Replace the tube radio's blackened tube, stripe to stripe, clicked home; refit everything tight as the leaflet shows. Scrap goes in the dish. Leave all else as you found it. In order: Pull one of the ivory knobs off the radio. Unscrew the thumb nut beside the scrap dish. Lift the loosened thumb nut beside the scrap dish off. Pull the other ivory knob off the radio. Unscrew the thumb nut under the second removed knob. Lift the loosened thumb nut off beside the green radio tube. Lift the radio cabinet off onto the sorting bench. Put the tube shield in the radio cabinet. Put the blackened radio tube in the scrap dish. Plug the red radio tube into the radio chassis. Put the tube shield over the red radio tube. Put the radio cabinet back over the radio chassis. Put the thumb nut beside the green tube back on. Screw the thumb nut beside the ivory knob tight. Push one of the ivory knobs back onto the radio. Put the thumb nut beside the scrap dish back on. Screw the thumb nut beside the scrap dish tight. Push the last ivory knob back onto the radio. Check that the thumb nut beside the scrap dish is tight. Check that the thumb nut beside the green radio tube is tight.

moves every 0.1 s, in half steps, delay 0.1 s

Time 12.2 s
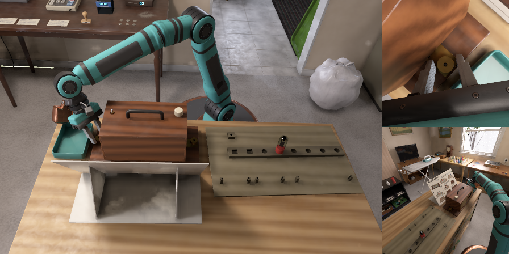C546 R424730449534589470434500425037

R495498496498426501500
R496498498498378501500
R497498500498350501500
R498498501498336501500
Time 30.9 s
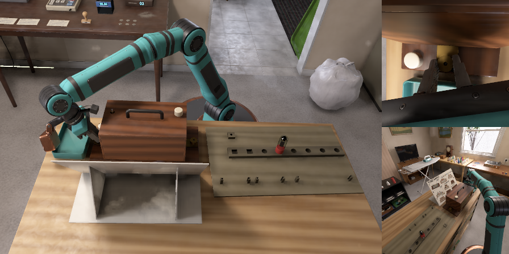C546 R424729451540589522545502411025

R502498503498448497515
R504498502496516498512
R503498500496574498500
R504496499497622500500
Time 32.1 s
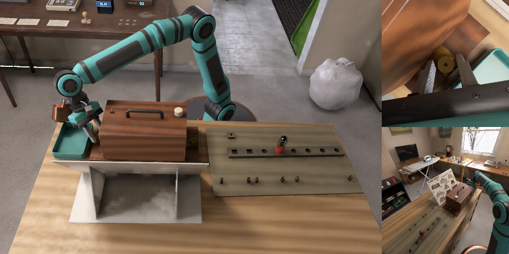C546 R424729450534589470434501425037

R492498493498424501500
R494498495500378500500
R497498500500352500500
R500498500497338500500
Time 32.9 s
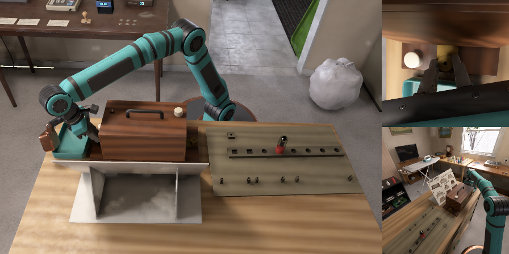C546 R424729451539589522546502411025

R504498505498448497515
R505500504498518497512
R504500502496576498500
R503498500497622500500
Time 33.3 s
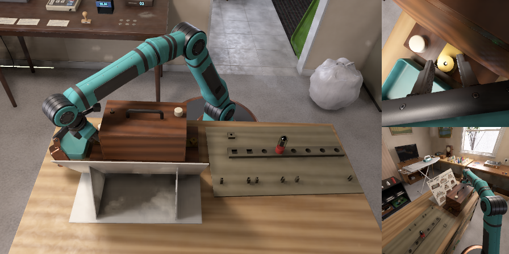C546 R424729451532589532569501428037

R503496500497648500500
R503494498500662500500
R503494498499666498500
R500494497499660498500
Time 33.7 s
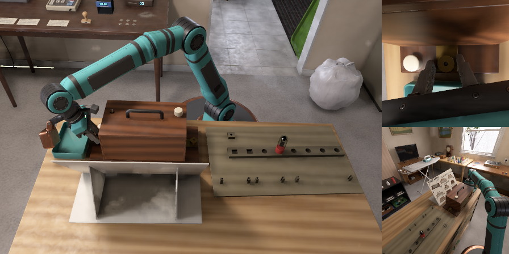C546 R424730451545589504509500400037

R500494497499642498500
R500496500499602498500
R500496500500552500482
R496498498500484500500
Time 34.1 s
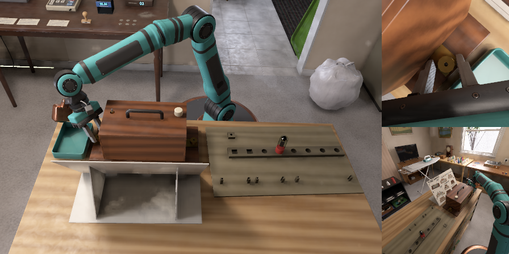C546 R424729450536589472437500422037

R492498493498424501500
R495498496498378501500
R494498499498350501500
R497498502498338501492
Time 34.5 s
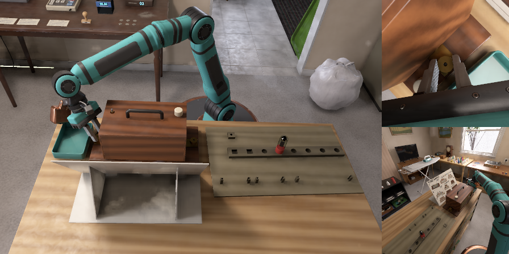C546 R424729450543589484463501407026

R500498503496334501500
R500498503494346499500
R501498504496364498500
R501498502496406498500
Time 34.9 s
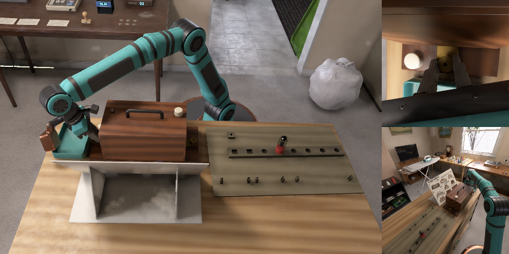C546 R424729451540589522545502411025

R501498502496446498515
R501498502496476498513
hold
hold
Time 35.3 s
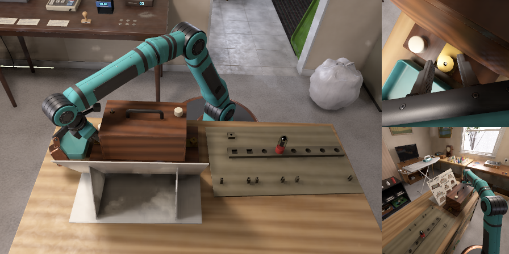C546 R424729451532589532570501428038

hold
hold
hold
R502496503500538500503
R503496500500580500500
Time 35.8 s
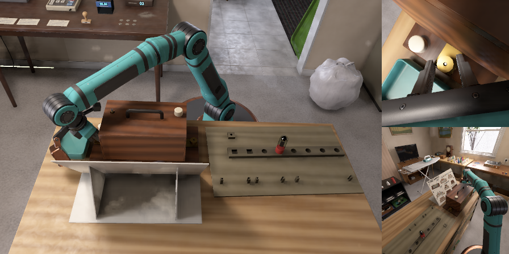C546 R424729451532589532571500429039

R501496502500622500496
R503496500500648500500
R503496498499660498500
R503494498499666498500
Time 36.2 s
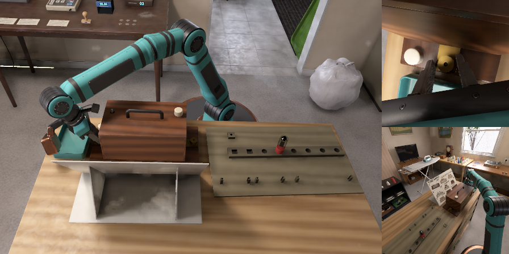C546 R424729451544589509519500402037

R500494497499658498500
R499494498499642498500
R500496500499600498500
R498496501500552500482
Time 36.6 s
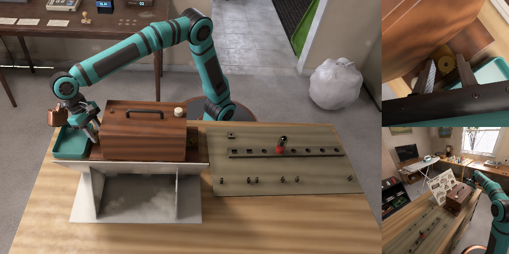C546 R424729450537589474442500418037

R495498496498484501500
R492498493500426503500
R495498496498378501500
R494498499498350501500
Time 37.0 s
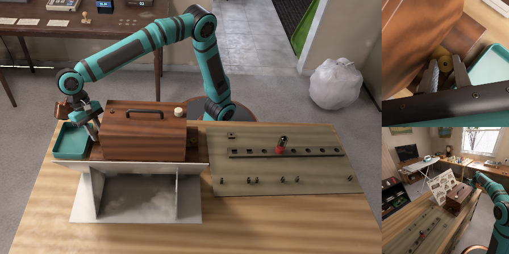C546 R424729450539589476447501415026

R497498502498336501492
R500498503496334501500
R501498504494342499500
R501498504496360498500
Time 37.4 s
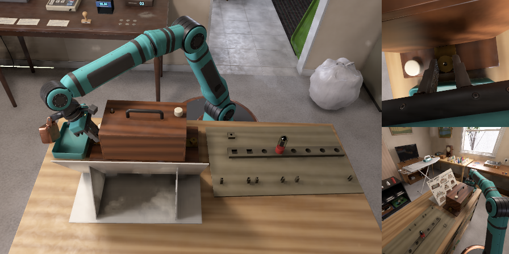C546 R424729451543589514527502404025

R502498503496400498500
R502498503498448497515
R504498502496516498512
R503498500497574500500
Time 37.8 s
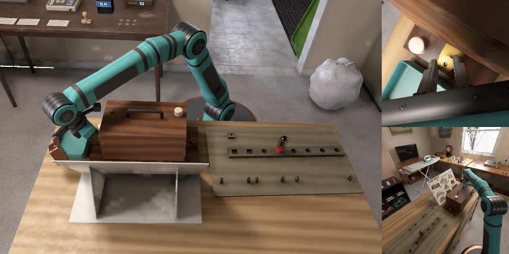C546 R424729451532589533570501429041

R503496500497622500500
R503496500499648498500
R503496498499662498500
R502494496499666498500
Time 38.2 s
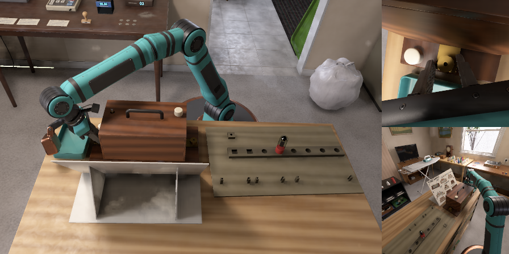C546 R424729451543589513529500404037

R500494497499658498500
R499494498499642498500
R500496500499602498500
R498496501500552500482
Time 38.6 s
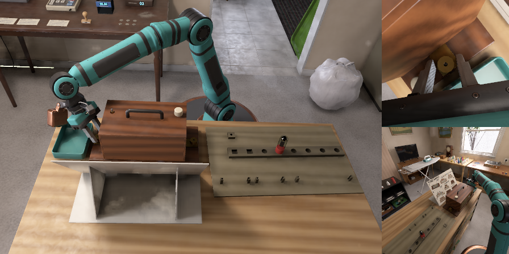C546 R424729450539589477449500414037

R496498498500484500500
R492498493500424503500
R495498496498378501500
R496498498498350501500
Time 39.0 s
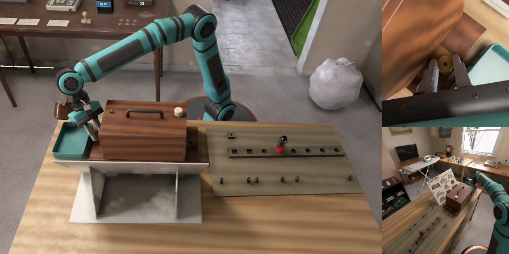C546 R424729450539589477447501415026

R498498501498338501492
R500498503496334501500
R501498504494344499500
R501498504496360498500
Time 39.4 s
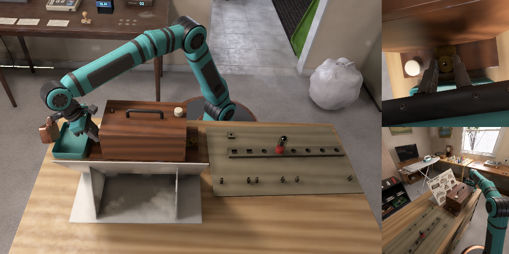C546 R424729451543589514527502404025

R502498503496400498500
R501498502498448497515
R503498500496516498512
R503498500496574498500
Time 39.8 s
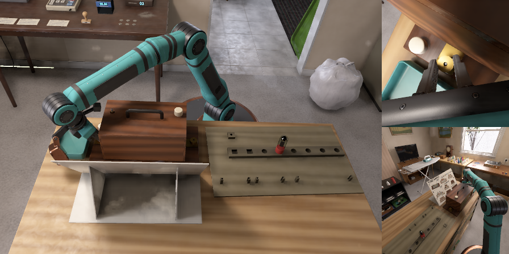C546 R424729451532589533570501429040

R504496502497622500500
R503496500499648498500
R503496498499662498500
R502494496500666500500
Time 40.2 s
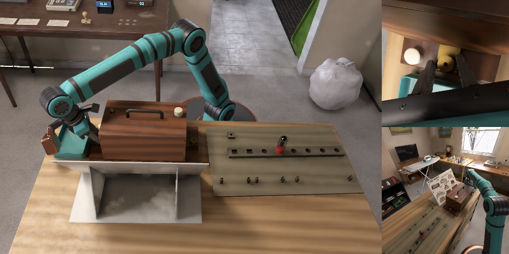C546 R424729451544589509519500402037

R500494497500660500500
R499494498499642498500
R500496500499602498500
R498496501497552500482
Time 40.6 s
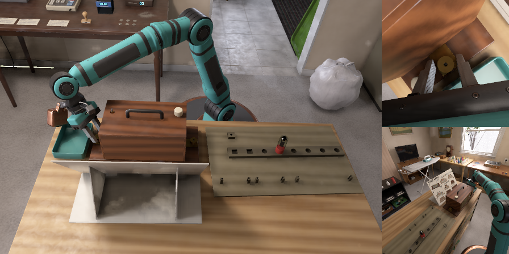C546 R424729450537589474442500418037

R496498498498484501500
R494498495500424500500
R495498496501376502500
R496498498498350501492
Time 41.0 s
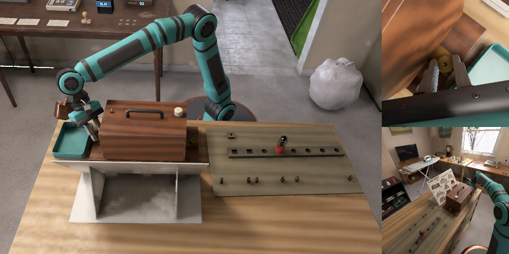C546 R424729450539589476447501415026

R497498500497338502500
R498498501496336501500
R500498503494346499500
R501498504496364498500
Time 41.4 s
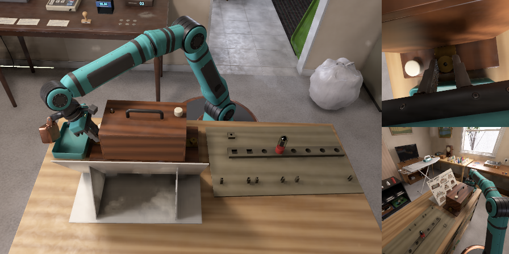C546 R424729451543589514527502404025

R501498502496406498500
R501498502496446498514
R501498502496476498513
hold
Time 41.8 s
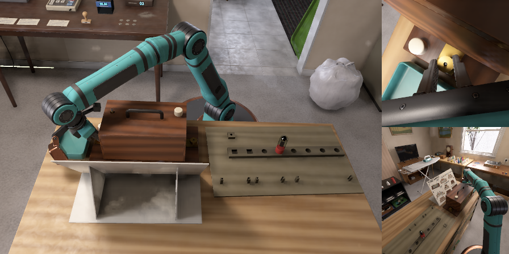C546 R424729451532589532569501428040

hold
hold
hold
hold
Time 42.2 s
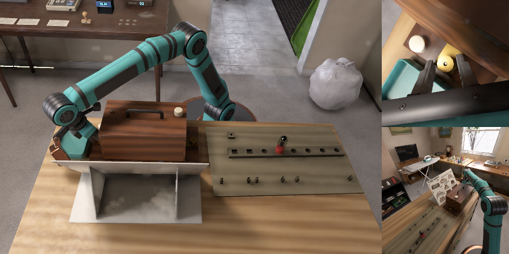C546 R424729451532589532571500429038

R502496503500538500503
R504496502500580500500
R503496500500622500496
R503496500499648498500
R503496498499660498500
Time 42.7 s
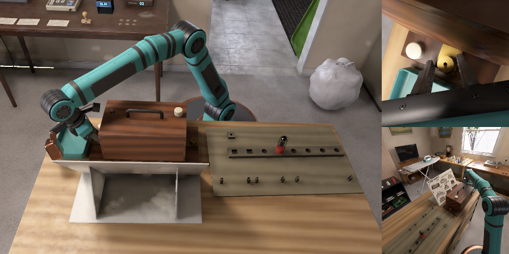C546 R424729451540589521547500412038

R502494499499666498500
R500494497500658500500
R499494498500642500500
R499496498499600498500
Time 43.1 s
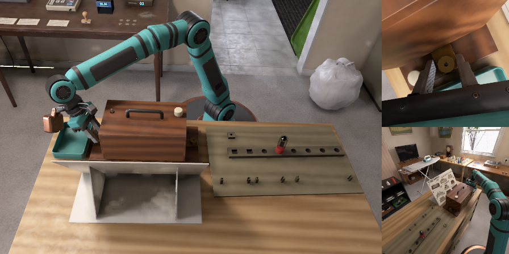C546 R424729451541589481457500410038

R498496501497552500482
R495498496498484501500
R492498493498424501500
R495498496501378502500
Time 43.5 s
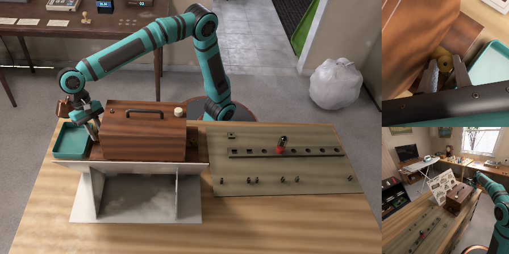C546 R424729450534589469433500426026

R496498498498350501500
R498498501498338501492
R500498503496334501500
R501498504494344499500
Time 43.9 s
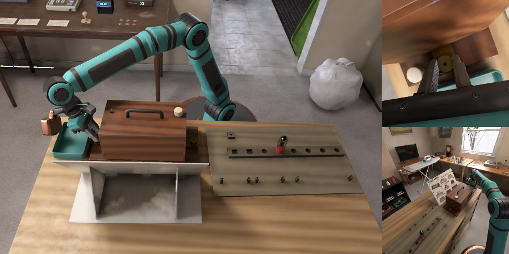C546 R424729451545589499495502400026

R502498506496360498500
R502498503496400498500
R502498503498448497514
R504498502498516497512
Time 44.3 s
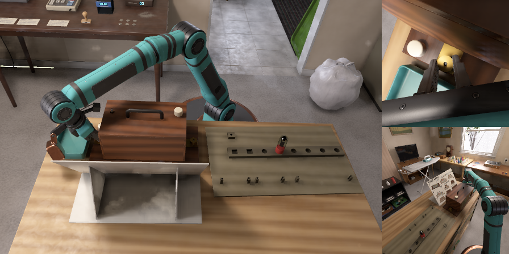C546 R424729451532589532568502426025

R504498502496574498500
R503496500497622500500
R503496500497648500500
R503496498499662498500
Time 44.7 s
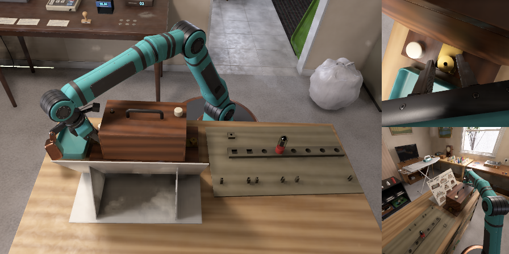C546 R424729451541589518539500408037

R502494496499666498500
R500494497499658498500
R499494498499642498500
R500496500499602498500
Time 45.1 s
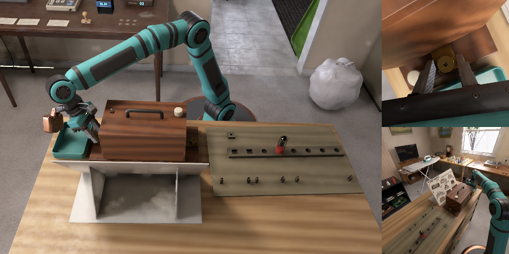C546 R424729451542589485466500406037

R498496501500552500482
R495498496500484500500
R492498493501424502500
R495498496500378500500
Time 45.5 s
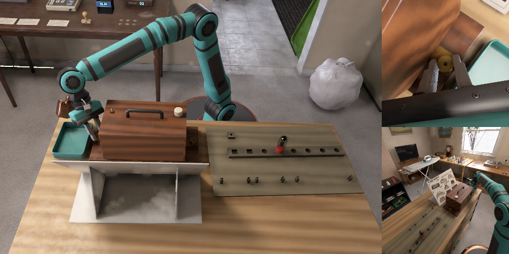C546 R424729450534589469433500426026

R496498498498350501500
R497498500497338500492
R500498503496334501500
R501498504497344500500
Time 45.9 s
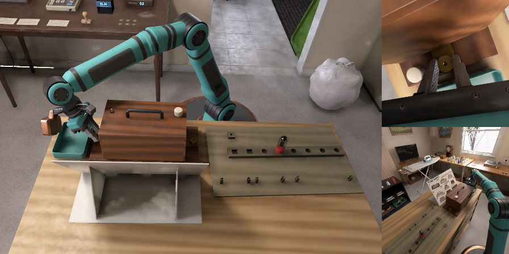C546 R424729451546589503505501400026

R502498506497362500500
R502498506499404498500
R502498503499444498500
R502498503
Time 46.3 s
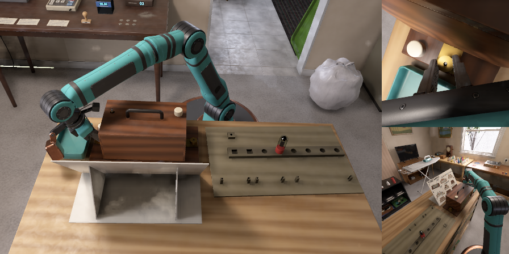C546 R424729451534589530566500425025

R502496503
R502494503
R502492503
R502490503
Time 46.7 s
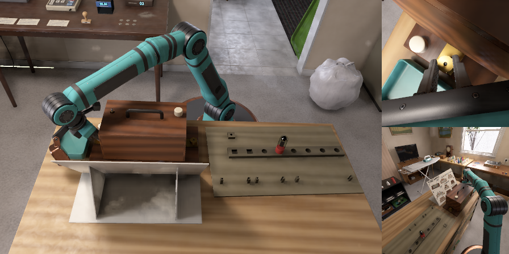C546 R424729451532589532570500429025

hold
hold
hold
R501496502
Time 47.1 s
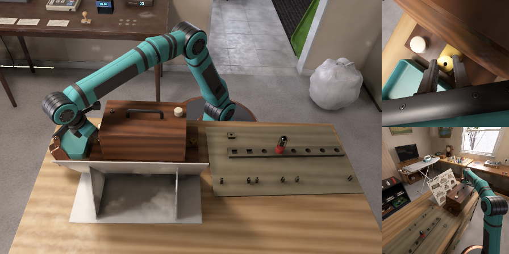C546 R424728452532589532571500429025

hold
R501494502500502500500
R501484502500514500500
R503472500500528500500
R502462499500538500500
R504460495500546500500
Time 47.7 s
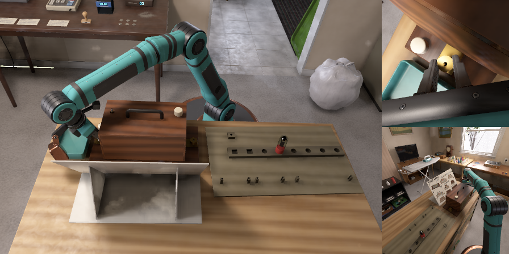C546 R424726451535589530565500424025

R504470485500548500500
R504480472500550500500
R503490460500550500500
R502496456500550500500
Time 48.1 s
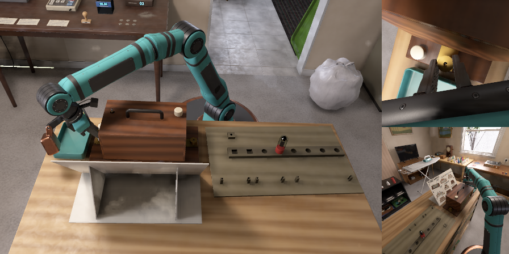C546 R424722449540589522547500412025

R503500453500550500500
R504500455498550501500
R503504458498550501500
R501508462497546500500
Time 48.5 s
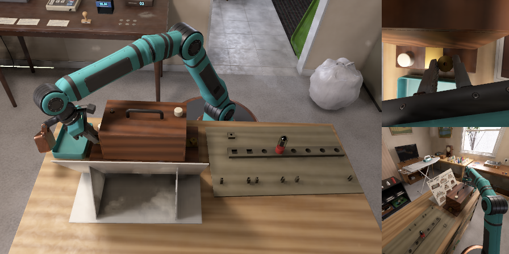C546 R424722441544589509520501402025

R500524470499534498500
R501540477
R500546487500510500500
R502540493500504500517
